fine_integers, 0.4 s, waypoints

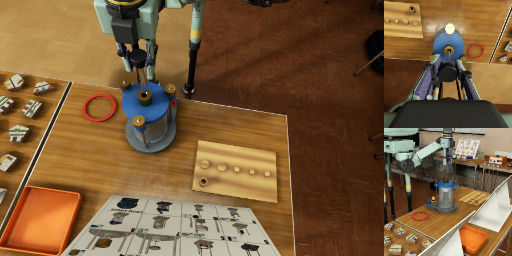R 581 28 1098, -1 0 -100, 0 -100 0, 33. Base. Camera 883 133 1457, -43 4 -90, -8 99 8
58069,2843,109798,31395,63,-84,3258,0,0,0

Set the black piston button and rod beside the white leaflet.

58137,2768,112707,31405,72,-66,2689,-12,2,0
